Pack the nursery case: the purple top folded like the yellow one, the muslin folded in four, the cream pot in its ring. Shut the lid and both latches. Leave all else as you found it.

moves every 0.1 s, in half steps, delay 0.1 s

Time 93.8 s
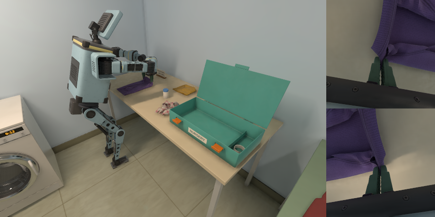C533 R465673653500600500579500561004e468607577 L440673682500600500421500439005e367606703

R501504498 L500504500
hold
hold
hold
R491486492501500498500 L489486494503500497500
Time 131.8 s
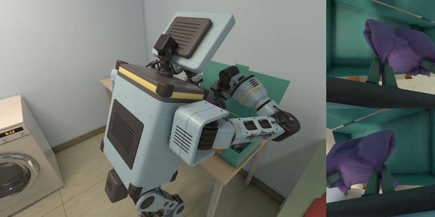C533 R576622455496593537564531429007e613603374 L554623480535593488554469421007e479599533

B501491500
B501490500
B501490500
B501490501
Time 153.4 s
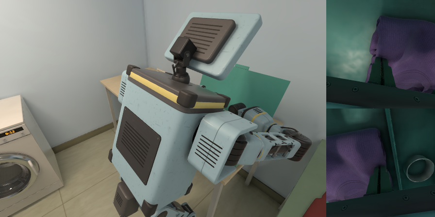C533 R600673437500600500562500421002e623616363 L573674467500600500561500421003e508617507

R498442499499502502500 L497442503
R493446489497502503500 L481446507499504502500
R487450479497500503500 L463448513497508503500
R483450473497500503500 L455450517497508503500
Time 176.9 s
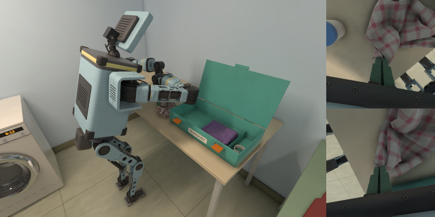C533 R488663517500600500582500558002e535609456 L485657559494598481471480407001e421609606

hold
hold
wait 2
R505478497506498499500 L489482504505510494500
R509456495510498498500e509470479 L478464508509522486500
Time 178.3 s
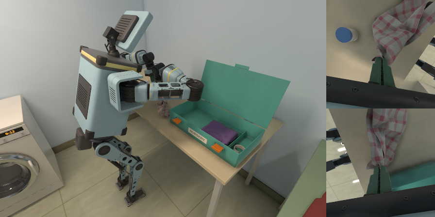C533 R493639515504598518580486558002e539595445 L474637564516599496436507423001e406598614

R512446495513500497500 L475456508510524485500
R511446496513500497500 L475454508510522485500
R507440504515502494500e500464484 L475444511510512482500
R504434508518504491500 L476434514507502480500
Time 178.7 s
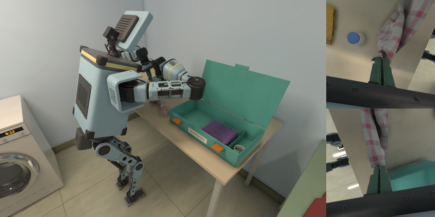C533 R496625514508595529580477556002e539589440 L468625566529596501426523437001e398593617

R503428513519506490500 L474430515505496478500
R503428513519506490500 L476430514505494478500e456464505
R504430511519504490500 L476428514505494481500
R504430511519504490500 L474428515505494481500
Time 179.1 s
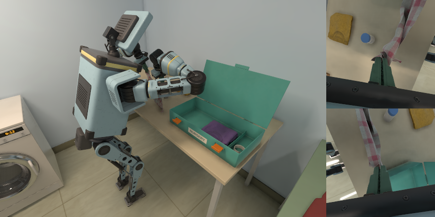C533 R496611516515590541579464549002e539581439 L464611569543590505433536435001e388586618

R504428511520506488500 L473428514505496478500
R503428513520506488500 L473428514505496478500
R501428511519506490500e490456499 L474428515505494478500
R502432510518506491500 L477434512505494481500
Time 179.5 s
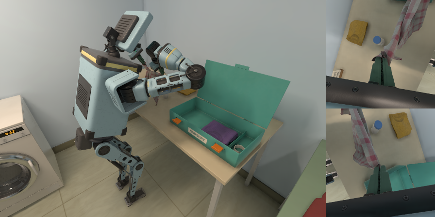C533 R497593519525580554577450538002e537572439 L457593573558580511443550434001e378581619

R503458505512504495500 L486458507503496487500
hold
L502500501500500500500
R502500501
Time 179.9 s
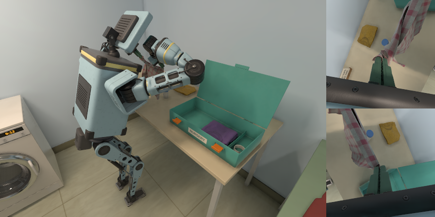C533 R497587519528577558577446534002e536570439 L455588574563577513448554434001e375580618

hold
hold
hold
hold
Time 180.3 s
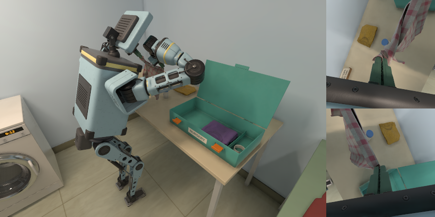C533 R497587519528577558577446534002e536570439 L455588574562577513447554434001e375580618

hold
hold
hold
hold
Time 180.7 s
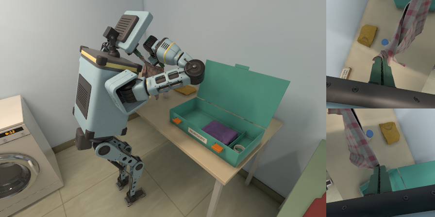C533 R497587519528577558577446534002e536570439 L455588574562577513447554434001e375580618

hold
hold
hold
hold
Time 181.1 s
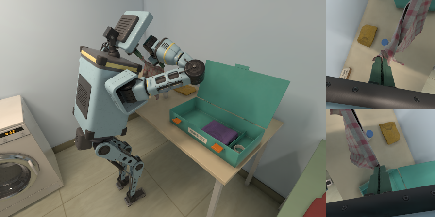C533 R497587519528577558577446534002e536570439 L455588574562577513447554434001e375580618

hold
hold
hold
hold
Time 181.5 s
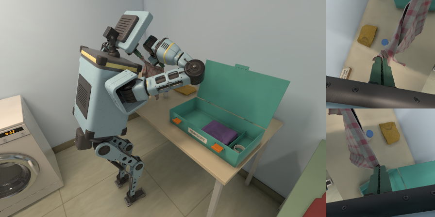C533 R497587519528577558577446534002e536570439 L455588574562577513447554434001e375580618

hold
hold
B500501500
B500504500
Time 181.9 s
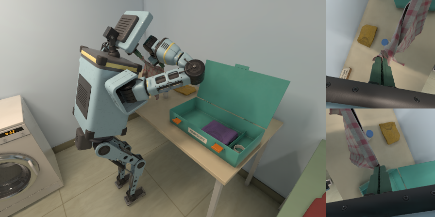C533 R497587519528577558577446534002e536570439 L455588574562577513447554434001e375580618

B500508500
B499511500
B499515500
B499519500
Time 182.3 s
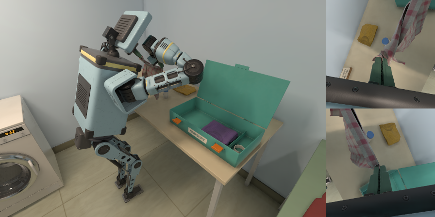C533 R495587522528577558577446534002e533570443 L453588577562577513447554434001e372580622

B499522501
R499500502 B499525501
B499528500
B499530500
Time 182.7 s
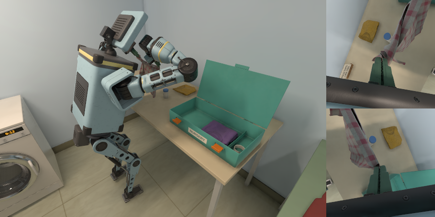C533 R488587530528577558577446534002e526570451 L446588584562577513447554434001e365580630

B499532501
B498534501
B498536500
B498537500
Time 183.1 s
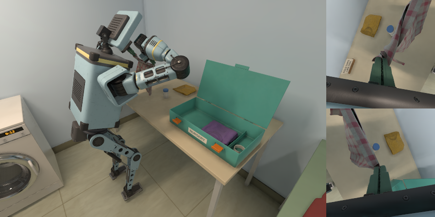C533 R477587543528577558577446535002e517570463 L435588597562577513447554434001e355580642

B498538501
B499538501
B499538500
B498537500
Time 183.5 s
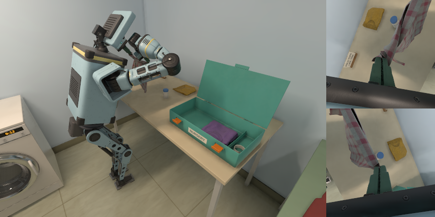C533 R467587554528577558577446535002e506570476 L425588609562577513448554434001e344580654

B498536501
B498535501
B499534500
B499532500
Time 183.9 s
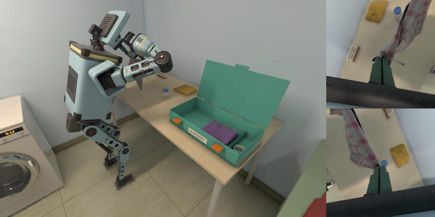C533 R457587566528577558577446535002e496570488 L415588621562577513448554434001e333580666

B499529501
B499526501
B499523500
B499520500
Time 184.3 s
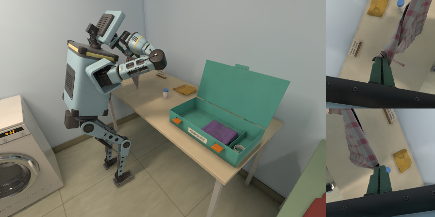C533 R448587576528577558577446535002e488570497 L406588630562577513448554434001e326580675

B499517500
B499514500
B499510500
B500506500
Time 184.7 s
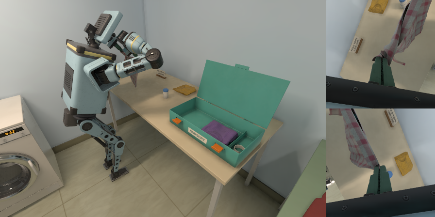C533 R444587582528577558577446535002e484570502 L402588636562577513448554434001e321580680

hold
hold
hold
hold
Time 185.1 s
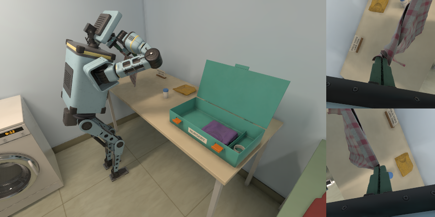C533 R444587582528577558577446535002e483570502 L401588636562577513448554434001e321580680

hold
hold
hold
hold
